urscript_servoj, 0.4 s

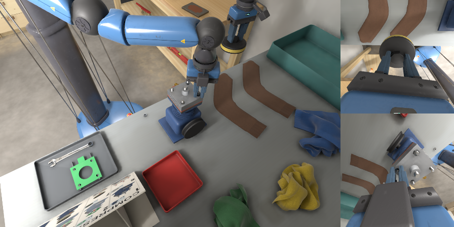R joints -18 54 42 0 -96 83, 685 -24 1079, 0 0 -100, -91 -42 0, 12. L joints 8 49 56 0 -105 135, 689 298 1107, 0 0 -100, -60 -80 0, 36. Torso joints 829. Base. Camera 827 -452 1589, -29 49 -82, 86 51 0
servoj([-0.3080, 0.9347, 0.7378, 0.0000, -1.6716, 1.4459]) # right
rq_move(222) # right
servoj([0.1363, 0.8537, 0.9850, 0.0034, -1.8385, 2.3572]) # left
rq_move(157) # left
set_torso([0.829])
set_base([0.000, 0.000, 0.0000])

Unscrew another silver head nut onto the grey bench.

servoj([-0.3083, 0.9327, 0.7433, 0.0001, -1.6750, 0.5181]) # right
rq_move(255) # right
servoj([0.1363, 0.8519, 0.9903, 0.0034, -1.8414, 2.3572]) # left
rq_move(255) # left
set_base([0.000, 0.000, -0.0002])
